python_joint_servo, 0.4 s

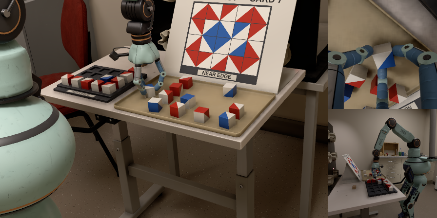R joints 0 47 105 0 21 -5, 462 -1 755, 0 0 -100, 99 10 0, 36, tips 0 -25 147, 23 13 147, -22 13 147. Torso joints 281. Base. Camera -538 -780 1312, 72 52 -45, 55 -83 -9
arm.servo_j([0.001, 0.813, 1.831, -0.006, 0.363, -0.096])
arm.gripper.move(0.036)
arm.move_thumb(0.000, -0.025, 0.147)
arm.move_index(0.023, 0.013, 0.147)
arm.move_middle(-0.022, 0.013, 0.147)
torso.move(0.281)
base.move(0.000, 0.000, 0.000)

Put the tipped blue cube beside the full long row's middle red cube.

arm.servo_j([-0.017, 0.749, 1.853, -0.012, 0.403, -0.099])
arm.gripper.move(0.020)
arm.move_thumb(0.000, -0.020, 0.144)
arm.move_index(0.017, 0.009, 0.144)
arm.move_middle(-0.015, 0.009, 0.144)
